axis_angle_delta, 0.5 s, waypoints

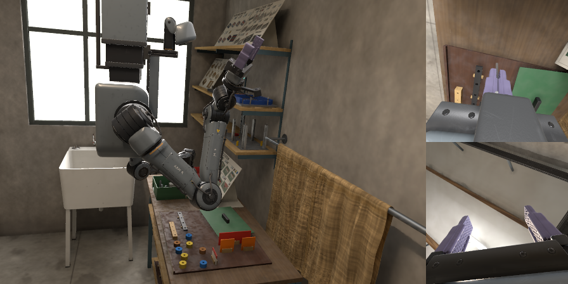R 394 -308 963, 26 -46 85, 53 80 27, 94. L 326 494 151, 0 -1 -100, 99 12 0, 5. Base. Camera 84 -1279 914, 20 95 -25, 98 -19 8

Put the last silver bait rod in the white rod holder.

left position: 1.1 19.3 1.0; rotation: 0.98 -0.18 0.12 0.3; gripper: 0.0
base: 0.0 0.0 0.0
